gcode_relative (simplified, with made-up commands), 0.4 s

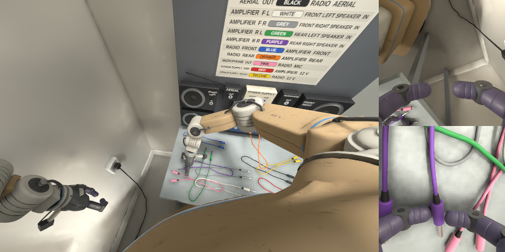R 336 -135 6, -11 22 -97, -88 44 20, 13, tips 0 -20 132, 0 10 127. L 317 218 174, 11 -17 -98, 84 54 0, 21, tips 0 19 130, 0 -19 131. Base. Head -26 50. Camera 86 -32 712, 57 -28 -77, -43 -90 0

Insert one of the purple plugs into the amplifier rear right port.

T1 G91 G1 X-0.5 Y0.2 Z-0.4 A0.0 B0.0 C0.0 S40.4
T1 M100 (thumb) 0.0 4.5 -1.6
T1 M100 (index) 0.0 -2.7 -0.3
T2 G91 G1 X0.0 Y0.0 Z0.0 A0.0 B0.0 C0.0 S21.2
